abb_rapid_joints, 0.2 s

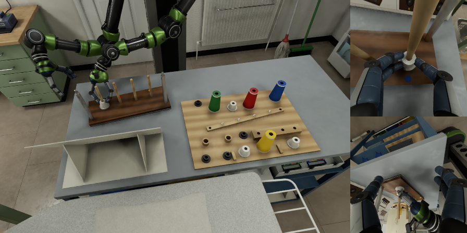R joints 70 20 103 46 -104 159, 345 -602 96, 14 39 -91, -94 33 0, 110, tips 0 -65 146, 12 62 147, -12 63 147. L joints -69 40 56 -22 -39 149, 459 -438 55, 72 -6 -70, -5 -100 3, 20, tips 0 19 145, 12 -18 146, -12 -18 146. Torso joints 597. Base. Camera 1207 -209 813, -59 10 -80, 21 98 -4
T_ROB_R: MoveAbsJ [69.5,20.5,103.2,46.3,-104.0,158.9], vmax, fine, tool0;
T_ROB_R: g_MoveTo 110.1;
T_ROB_R: Set_thumb [0.0,-64.7,146.0];
T_ROB_R: Set_index [11.5,62.3,147.1];
T_ROB_R: Set_middle [-11.5,62.9,146.8];
T_ROB_L: MoveAbsJ [-68.8,39.8,55.6,-21.6,-39.0,148.6], vmax, fine, tool0;
T_ROB_L: g_MoveTo 19.6;
T_ROB_L: Set_thumb [0.0,18.8,144.6];
T_ROB_L: Set_index [11.5,-18.0,145.8];
T_ROB_L: Set_middle [-11.5,-17.9,145.6];
Set_torso [597.5];
Set_base [0.0,0.0,0.0];

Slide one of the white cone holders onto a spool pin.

T_ROB_R: MoveAbsJ [69.5,20.5,103.2,46.3,-104.0,158.8], vmax, fine, tool0;
T_ROB_R: g_MoveTo 110.3;
T_ROB_R: Set_thumb [0.0,-64.6,146.1];
T_ROB_R: Set_index [11.5,62.7,147.0];
T_ROB_R: Set_middle [-11.5,63.3,146.7];
T_ROB_L: MoveAbsJ [-68.8,39.8,54.8,-21.8,-38.3,149.0], vmax, fine, tool0;
T_ROB_L: g_MoveTo 4.8;
T_ROB_L: Set_thumb [0.0,14.1,143.5];
T_ROB_L: Set_index [11.5,-12.7,144.1];
T_ROB_L: Set_middle [-11.5,-15.6,144.9];
